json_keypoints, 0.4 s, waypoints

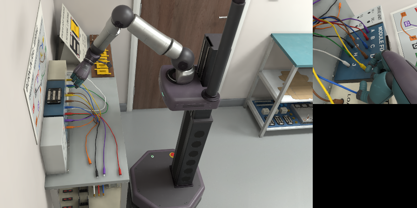R 577 -133 159, 51 0 -86, 24 96 14, 10, tips 18 29 106, 17 65 108, 7 43 74, -10 40 65, -22 40 59. Base. Camera 494 1208 1295, -20 -70 -68, -98 17 11
{"arm": {"points": [516.1, -132.9, 262.4, 573.5, -147.6, 157.0, 580.9, -118.6, 161.3], "thumb": [17.6, 29.0, 106.2], "index": [17.4, 65.3, 108.0], "middle": [6.6, 43.3, 74.0], "ring": [-10.1, 40.0, 65.4], "little": [-21.9, 39.6, 58.7]}, "base": [0.0, 0.0, 0.000]}

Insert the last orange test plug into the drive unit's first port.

{"arm": {"points": [518.9, 15.0, 275.9, 539.0, 15.4, 156.6, 556.6, 38.8, 163.4], "thumb": [17.6, 28.8, 106.3], "index": [17.7, 65.3, 107.8], "middle": [6.6, 43.4, 74.3], "ring": [-10.1, 40.2, 65.4], "little": [-21.7, 39.6, 58.9]}, "base": [0.2, 0.0, 0.000]}
